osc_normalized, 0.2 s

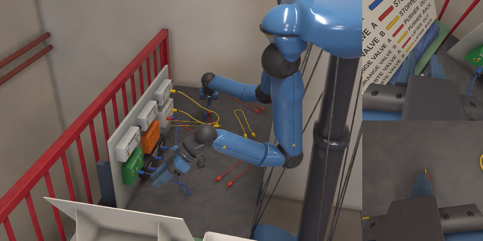R 460 -495 74, 12 -51 -85, -98 -21 -1, 0. L 429 398 273, 65 35 -67, 47 -88 0, 28. Base. Camera 32 1381 1157, 25 -81 -53, -96 -28 -3

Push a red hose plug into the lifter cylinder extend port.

[0.003, -0.005, -0.055, -0.007, 0.002, -0.005, 1.00, 0.000, 0.000, 0.000, 0.000, 0.000, 0.000, 0.40, 0.000, 0.000, 0.000]
